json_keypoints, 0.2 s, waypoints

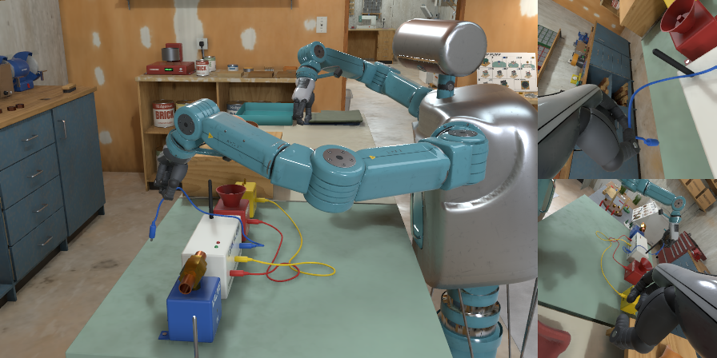R 481 -228 222, 0 1 -100, 21 98 0, 12, tips 17 27 106, 18 66 108, 6 43 74. L 700 321 173, 27 20 -94, -60 80 0, 0, tips 18 -38 107, 19 -51 108, 6 -45 63. Camera 262 1313 570, 20 -93 -32, -98 -21 0
{"right": {"points": [481.4, -229.1, 342.2, 477.5, -244.3, 222.2, 484.4, -212.6, 222.3], "thumb": [17.4, 27.3, 106.2], "index": [17.6, 66.2, 107.9], "middle": [6.4, 43.3, 74.2]}, "left": {"points": [666.7, 296.9, 285.7, 693.6, 329.5, 172.9, 705.6, 313.5, 173.0], "thumb": [17.6, -38.4, 106.5], "index": [19.2, -50.6, 107.9], "middle": [6.4, -44.8, 62.9]}}

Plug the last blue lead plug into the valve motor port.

{"right": {"points": [481.3, -228.8, 342.3, 477.4, -244.3, 222.2, 484.4, -212.3, 222.4], "thumb": [17.3, 27.1, 106.2], "index": [17.7, 65.9, 107.7], "middle": [6.4, 43.4, 73.6]}, "left": {"points": [633.1, 313.9, 310.0, 659.3, 345.9, 196.9, 671.5, 329.6, 196.9], "thumb": [20.9, -58.5, 93.0], "index": [24.1, -32.3, 92.5], "middle": [6.4, -44.8, 62.8]}}
